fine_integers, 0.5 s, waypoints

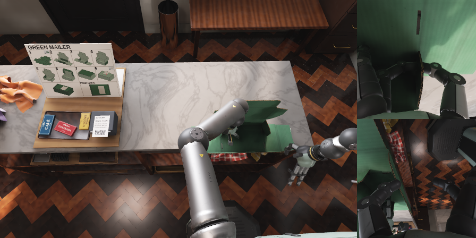R 395 -185 952, 1 25 -97, -100 3 -1, 59, tips 0 -39 137, 23 101 131, 0 38 138, -23 101 131. L 578 87 868, 6 7 -100, 3 100 7, 0, tips 0 12 128, 23 -89 140, 0 -4 130, -23 -86 142. Base. Camera 200 338 1940, 40 -2 -92, -4 -100 1
39490,-18538,95199,-20547,21136,2485,5923,0,-3899,13656,2303,10056,13104,0,3794,13816,-2303,10098,13069,57773,8733,86752,454,30771,1105,0,0,1184,12826,2303,-8924,13954,0,-386,12966,-2303,-8561,14208,0,0,0

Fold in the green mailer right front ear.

40061,-19038,88868,-20583,21166,2532,5955,0,-4001,13656,2303,10363,12800,0,3738,13789,-2303,10273,12904,57405,9005,85586,517,30810,1906,0,0,-361,11785,2303,-8448,14247,0,2095,10967,-2303,-8826,13972,-6,-7,-2
